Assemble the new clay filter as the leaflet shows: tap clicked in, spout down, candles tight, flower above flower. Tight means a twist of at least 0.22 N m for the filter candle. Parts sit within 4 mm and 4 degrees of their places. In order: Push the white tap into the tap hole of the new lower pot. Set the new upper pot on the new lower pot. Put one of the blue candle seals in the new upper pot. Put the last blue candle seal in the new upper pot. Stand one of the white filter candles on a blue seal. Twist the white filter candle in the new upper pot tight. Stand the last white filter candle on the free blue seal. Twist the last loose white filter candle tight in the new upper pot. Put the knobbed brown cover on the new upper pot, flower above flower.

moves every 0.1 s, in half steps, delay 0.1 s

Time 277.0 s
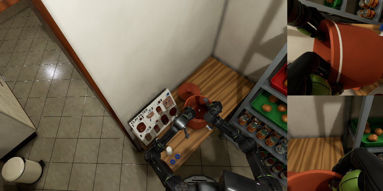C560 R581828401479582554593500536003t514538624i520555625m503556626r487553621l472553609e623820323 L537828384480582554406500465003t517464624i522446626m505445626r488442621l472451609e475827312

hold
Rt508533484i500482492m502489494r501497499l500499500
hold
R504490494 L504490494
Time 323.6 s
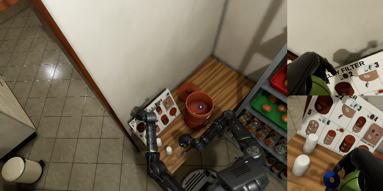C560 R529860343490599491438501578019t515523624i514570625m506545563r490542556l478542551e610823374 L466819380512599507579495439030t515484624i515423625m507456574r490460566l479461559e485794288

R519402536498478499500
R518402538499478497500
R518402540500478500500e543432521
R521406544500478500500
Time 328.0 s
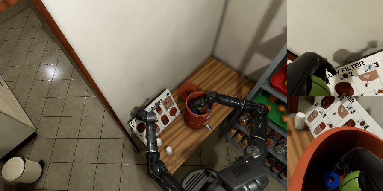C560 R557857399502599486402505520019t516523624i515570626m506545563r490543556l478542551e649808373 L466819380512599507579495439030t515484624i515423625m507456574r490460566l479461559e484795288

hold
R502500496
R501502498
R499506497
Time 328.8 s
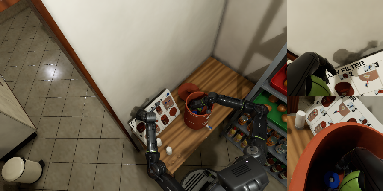C560 R557860399502599485402505520019t516523624i515570626m506545563r490543556l478542551e649809373 L466819380512599507579495439030t515484624i515423625m507456574r490460566l479461559e484795288

R501512498
R501510498
R499506497
R499502497
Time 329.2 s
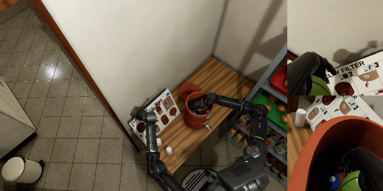C560 R557862400502599485402505520019t516523624i515570626m506545563r490543556l478542551e649810373 L466819380512599507579495439030t515484624i515423625m507456574r490460566l479461559e484795288

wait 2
Rt500504499i500495499
Rt500499500i500499500
Rt500498500i500502500
Rt500496500i500505500
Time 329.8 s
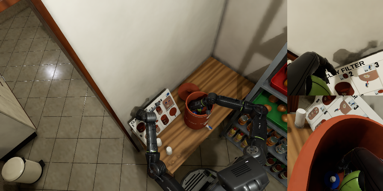C560 R557862400502599485402505520021t516521624i515570626m506545563r490543556l478542551e649810372 L466819380512599507579495439030t515484624i515423625m507456574r490460566l479461559e484795288

Rt500494500i500508500m500499503r500499502l500499501
R500498496i500508500m500500506r500500504l501498505
Rt500497500i500507500m500500506r500499504l500499503
Rm500500506r500498506l501498504
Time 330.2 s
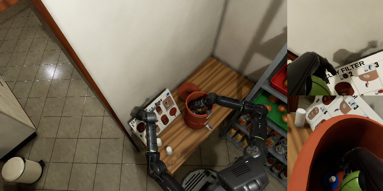C560 R557862400502599486402505520029t515516624i515577626m506544566r490542558l478541552e649810372 L466819380512599507579495439030t515484624i515423625m507456574r490460566l479461559e484795288

R499490497m500499505r500498505l501498503
R499476497m500499504r500499504l501498503
R499454497i500498500m500500503l500500502
R502430496i500497500r500500502
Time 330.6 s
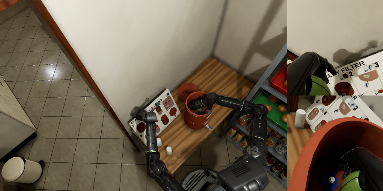C560 R557859400502599486402505520031t515516624i515581626m506543573r490540564l479538558e649808373 L466819381512599507579495439030t515484624i515423625m507456574r490460566l479461559e484795288

R502408496l500500501
R502394496l500500501
R500390496l500500501
R497390492e479470513
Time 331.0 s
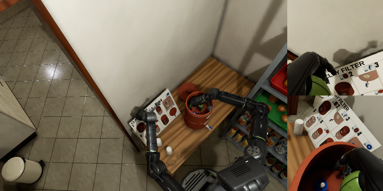C560 R557839399501599486402504520030t515516624i515578626m506544574r490540566l479539559e649803374 L466819380512599507579495439030t515484624i515423625m507456574r490460566l479461559e484795288

R486398481500498500500e474468515
R471412461500494500500
R453434441502492501500
R440452427504490502500
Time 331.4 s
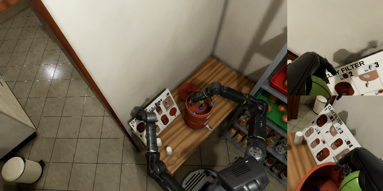C560 R553819394502599486402504518030t515516624i515578626m506544574r490540566l478539559e641797378 L466819380512599507579495439030t515484624i515423625m507456574r490460566l479461559e484795288

R433468417504488500500
R430480414504488502500
R432498414504488502500
R435520418504488502500
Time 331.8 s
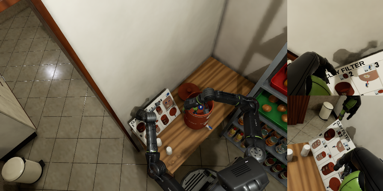C560 R538813377502599489400503509030t515516624i515578626m506544574r490540566l479539559e627797381 L466819380512599507579495439030t515484624i515423625m507456574r490460566l479461559e484795288

R440540422506486502500
R444556428506486502500
R448566434503488503500e457530495
R454576439503488503500
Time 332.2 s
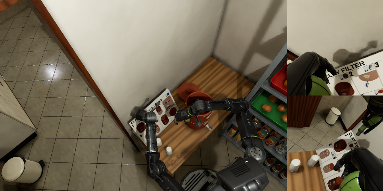C560 R526821363502600493400502500030t515516624i515578626m506544574r490540566l479539559e618801381 L466819380512599507579495439030t515484624i515423625m507456574r490460566l479461559e484795288

R456582444504488502500
R459586448504490502500
R461588449505490504500
R463588449505488504500
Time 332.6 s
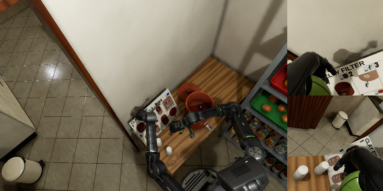C560 R515842350501600496400501491030t515516624i515578626m506544574r490540566l479539559e607812377 L466819380512599507579495439030t515484624i515423625m507456574r490460566l479461559e484794288

R462588451504488502500
R461588453504490502500
R466582457504492502500
R475570467503494503500
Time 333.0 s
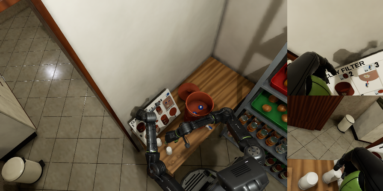C560 R506862340501600499402500482030t515516624i515578626m506544574r490540566l479539559e599823372 L466819380512599507579495439030t515484624i515423625m507456574r490460566l479461559e484794288

R486552481503496503500
R496536489
R500520496
R501506498
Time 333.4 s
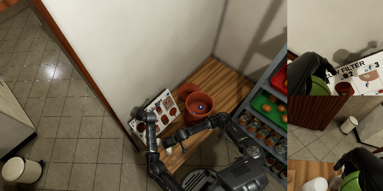C560 R503873336500600500402500480030t515516624i515578626m506544574r490540566l479539559e598827369 L466819380512599507579495439030t515484624i515423625m507456574r490460566l479461559e484794288

R501500498
hold
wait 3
R503498499
hold
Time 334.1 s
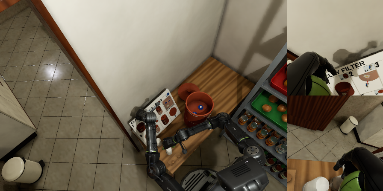C560 R503873337499600500402499480030t515516624i515578626m506544574r490540566l479539559e598828369 L466819380512599507579495439030t515484624i515423625m507456574r490460566l479461559e484794288

hold
R501498498
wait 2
Rt499498501i500504501m500500504
Rt499489501i503513501m499504522
Rt500479500i505522500m498528544
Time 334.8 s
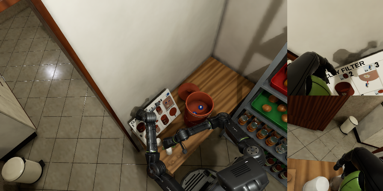C560 R503873337499600500402499480036t515512625i516583627m506543581r490540566l479539559e598828369 L466819380512599507579495439030t515484624i515423625m507456574r490460566l479461559e484794288

Rt500476498i506522498m499551544
Rt500482497i506513498m499552527
Rt500491498i504507498m502538508
Rm502519501
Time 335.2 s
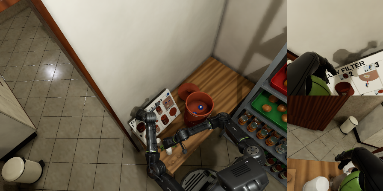C560 R503873337499600500402499480094t515490623i522603625m505594625r490540566l479539559e598828369 L466819380512599507579495439030t515484624i515423625m507456574r490460566l479461559e484794288

hold
Rm501503500
hold
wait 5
R501510498t500504501i500497501m500497500e497498501
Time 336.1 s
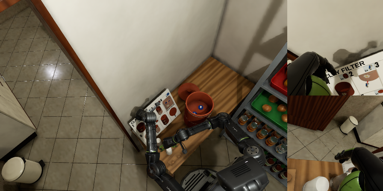C560 R503873337499600500402499480096t515488623i524606624m507607626r490540566l479539559e598828369 L466819380512599507579495439030t515484624i515423625m507456574r490460566l479461559e484794288

R502524501t500515501i500485501m500488499
R504538502499500497500t500515501i500485501m500488500
R503546499t500506500m500488500
R501546498t500503500m500495500
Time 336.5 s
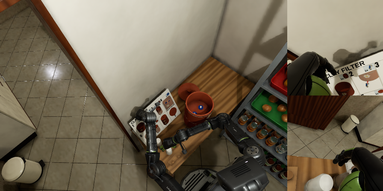C560 R504881337501600499402501480076t515502624i524591625m506594625r490540566l479539559e599830368 L466819380512599507579495439030t515484624i515423625m507456574r490460566l479461559e484794288

R501538498t500504500i500499500m500499500
R501526498t500502500m500499500
R501516498t500501500
R501508498m500498500
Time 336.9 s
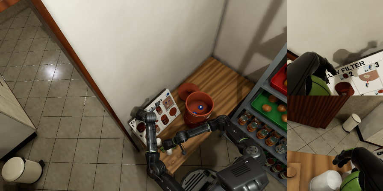C560 R503888337501600499402500480072t515504624i524590625m506592625r490540566l479539559e599833366 L466819380512599507579495439030t515484624i515423625m507456574r490460566l479461559e484794288

hold
R501498498
Rt500505500i500495500m500495500
hold
Rt500505500i500495500m500495500
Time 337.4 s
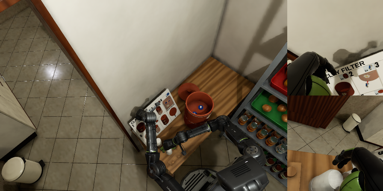C560 R503889337500600499402500480065t515507624i524586625m506587625r490540566l479539559e599833366 L466819380512599507579495439030t515484624i515423625m507456574r490460566l479461559e484794288

Rt500505500i500495500m500495500
Rt500505500i500495500m500495500
Rt500505500i500495500m500495500
Rt500504500i500495500m500495500
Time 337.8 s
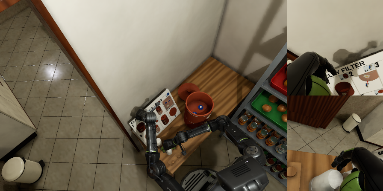C560 R503889337500600499402500480054t515512624i523581625m506581625r490540566l479539559e599833366 L466819380512599507579495439030t515484624i515423625m507456574r490460566l479461559e484794288

Rt500504500i500495500m500495500
Rt500504500i500495500m500495500
Rt500504500i500495500m500495500
Rt500504500i500495500m500495500
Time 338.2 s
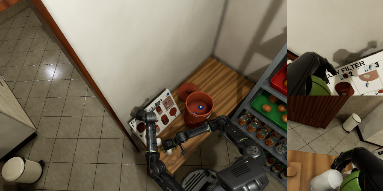C560 R503889337500600499402500480045t515516624i523575625m506576625r490540566l479539559e599833366 L466819380512599507579495439030t515484624i515423625m507456574r490460566l479461559e484794288

Rt500499500i500495500m500495500
R501496498i500495500m500500499
R501492498t500504500i500499500m500498500
R503486499t501514498i500497499m500496498r500500498l500501499
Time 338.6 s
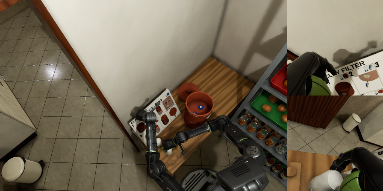C560 R503888337501600499402500480042t515514624i524570626m506573625r490540566l479539559e599833366 L466819380512599507579495439030t515484624i515423625m507456574r490460566l479461559e484794288

R501472498t501522496i499494498m500491498r500500497l501500497
R501462498t501518496i499492498l501501497
R501458498t501514498i499493499m500492498r500500497
R501460498t501516497i499492498m500490497r500500497l501500498
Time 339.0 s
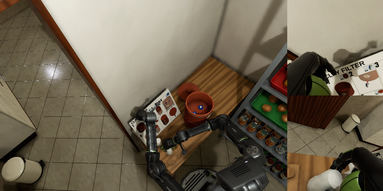C560 R504883337500600499402500480039t515519624i524571625m506574625r490540563l479540556e599831367 L466819380512599507579495439030t515484624i515423625m507456574r490460566l479461559e484794288

R501474498t501518497i499491498l500500498
Rt501519496m500489497r500500497l500500498
Ri499491498l500500498
Rr499500497l500501498
R503494499500498500500
